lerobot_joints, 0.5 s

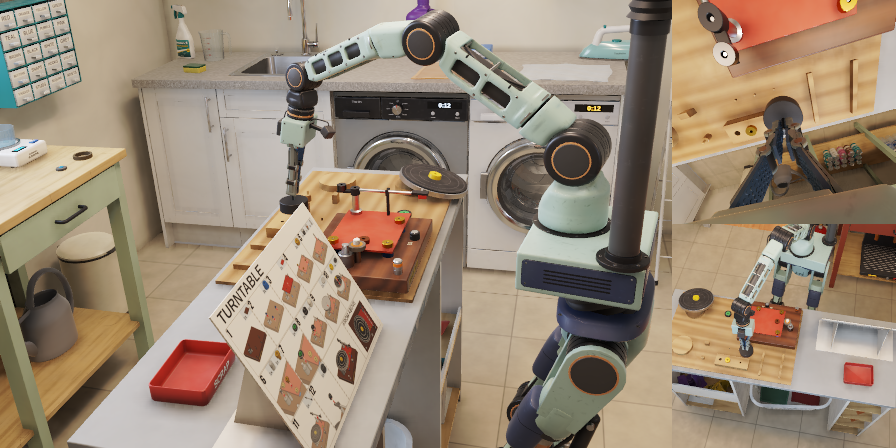R joints 3 51 -9 63 13 58 -24, 708 -69 149, 18 5 -98, -17 99 2, 6. Torso joints 405. Base. Camera -166 1358 803, 43 -80 -42, -89 -45 -6
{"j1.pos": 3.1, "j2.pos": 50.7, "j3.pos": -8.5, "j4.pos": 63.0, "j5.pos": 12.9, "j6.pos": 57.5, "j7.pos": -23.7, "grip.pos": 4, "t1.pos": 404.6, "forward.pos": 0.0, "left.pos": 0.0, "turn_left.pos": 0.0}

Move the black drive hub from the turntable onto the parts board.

{"j1.pos": 5.6, "j2.pos": 63.0, "j3.pos": -8.2, "j4.pos": 42.3, "j5.pos": 13.0, "j6.pos": 64.9, "j7.pos": -22.8, "grip.pos": 0, "t1.pos": 404.7, "forward.pos": 0.0, "left.pos": 0.0, "turn_left.pos": 0.0}
